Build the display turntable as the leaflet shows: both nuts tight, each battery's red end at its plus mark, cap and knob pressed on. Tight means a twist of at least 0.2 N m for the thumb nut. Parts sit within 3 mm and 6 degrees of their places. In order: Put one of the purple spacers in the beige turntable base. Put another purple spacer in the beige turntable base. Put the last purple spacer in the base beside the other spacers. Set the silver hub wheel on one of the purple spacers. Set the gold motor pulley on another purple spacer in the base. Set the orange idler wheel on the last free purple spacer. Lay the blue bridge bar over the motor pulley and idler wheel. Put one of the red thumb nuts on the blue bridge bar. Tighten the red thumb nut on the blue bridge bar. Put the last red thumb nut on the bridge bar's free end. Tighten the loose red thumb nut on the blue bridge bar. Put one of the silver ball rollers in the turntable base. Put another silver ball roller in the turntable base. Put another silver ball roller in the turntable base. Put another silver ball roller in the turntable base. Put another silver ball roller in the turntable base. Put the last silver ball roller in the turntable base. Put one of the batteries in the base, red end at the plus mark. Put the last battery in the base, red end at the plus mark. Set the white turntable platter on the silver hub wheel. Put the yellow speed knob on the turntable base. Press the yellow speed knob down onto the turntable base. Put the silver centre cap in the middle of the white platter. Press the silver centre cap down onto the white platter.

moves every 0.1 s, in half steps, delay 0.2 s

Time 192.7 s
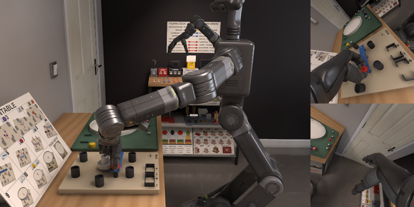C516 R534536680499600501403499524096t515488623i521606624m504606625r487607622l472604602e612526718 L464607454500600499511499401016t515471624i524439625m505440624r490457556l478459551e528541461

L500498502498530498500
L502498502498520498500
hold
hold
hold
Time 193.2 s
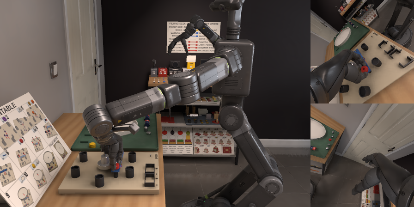C516 R534536680500600501403499524096t515488623i521606624m504606625r487607622l472604602e612527719 L464607454500600499486499401016t515471624i524439625m506440625r490457556l478459551e521543467

Lt502481494i499508497m500507497
Lt500497499i500501499m500501499
Lt500501500i500499500m500499500
Lt500501500i500498500m500498500
L502500500500500500500t500501500i500498500m500498500
Lt500501500i500497500m500497500
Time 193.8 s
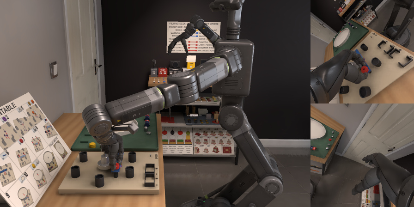C516 R534536680500600500403499524096t515488623i521606624m504606625r487607622l472604602e612527719 L464607454500600499485499401021t515474624i524438625m506438625r490457556l478459551e520543467

Lt500506499i500493500m500491500r500501502l500501501
Lt500509500i500490501m500489501r500501504l500501503
Lt501506500m500492500r500503505l501502506
Lt501502500m500496500r500501506
Lr500500504l500500503
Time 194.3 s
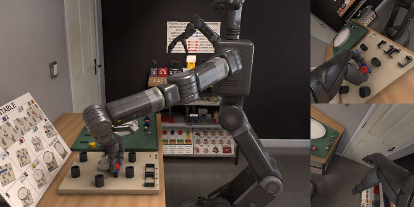C516 R534536680500600501403499524096t515488623i521606624m504606625r487607622l472604602e612527719 L464607454500600499485499401039t515482624i524427626m507427625r490459560l478460554e520543467

Lt500499500r500499503l500500503
Lr500500502l500500502
hold
Lr500501501l500500501
hold
L500496502500496500500
L498496502500484500500
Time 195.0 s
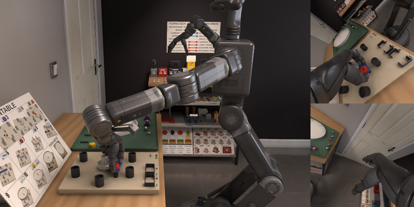C516 R534536680500600500403499524096t515488623i521606624m504606625r487607622l472604602e612527719 L464607454500600499485499401040t515481624i524426626m507426625r490460566l478461559e520543467

L498496502500472500500
L500496500500458500500
L500494500500448500500
L500494502500444500500
L500496502500444502500
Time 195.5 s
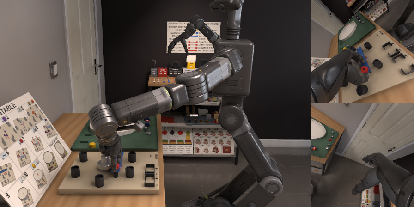C516 R534536680500600500403499524096t515488623i521606624m504606625r487607622l472604602e612527719 L464607454501600499514499401040t515481624i524426626m507426625r490460566l478461560e530541460

L500498502500442502500
L500498500500444500500
L500498500500444500500
L500498500500444502500
L500496502500444502500
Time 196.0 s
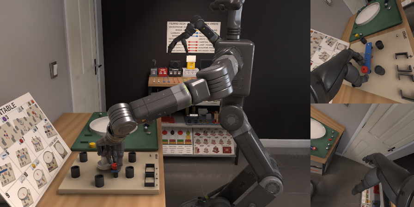C516 R534536680500600500403499524096t515488623i521606624m504606625r487607622l472604602e612527719 L464606454502600499560498420040t515481624i524426626m507426625r490460566l478461560e545533452

L500496502500444500500
L500498500500442500500
L498500500500444500500e531484492
L498500502500444500500
L499498504500444500500
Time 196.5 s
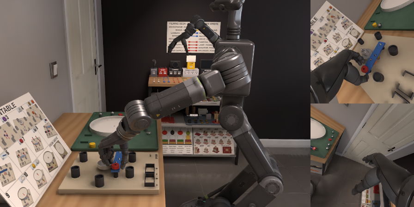C516 R534536680499600501403499524096t515488623i521606624m504606625r487607622l472604602e611527719 L465606454502600500592498460040t515481624i524426626m507426625r490460566l478461560e555526449

L500496502500444500500
L498498502500448500500
L496498503500450500500
L496498503500448500500
L498498500500446500500
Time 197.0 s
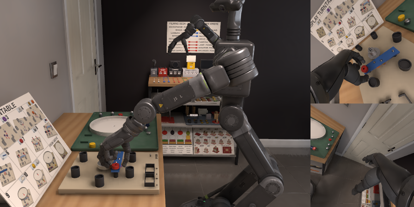C516 R534536680499600501403499524096t515488623i521606624m504606625r487607622l472604602e611527719 L465606454502600501600498506040t515481624i524426626m507426625r490460566l478461560e558522449

L498498500498444500500
L498498500498442500500
L496498503500442500500
L496498501500444500500
L498500502500444500500
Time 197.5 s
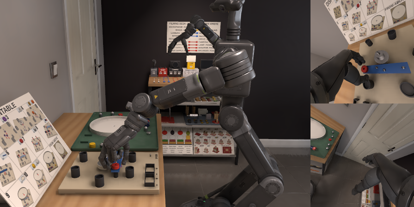C516 R534536680499600501403499524096t515488623i521606624m504606625r487607622l472604602e611527719 L465606454501600501585498553040t515481624i524426626m507426625r490460566l478461560e555525449

L500500502500442500500
L498500502500442500500
L498500502498444500500
L500500502500444498500
L500498502500444498500e460524516
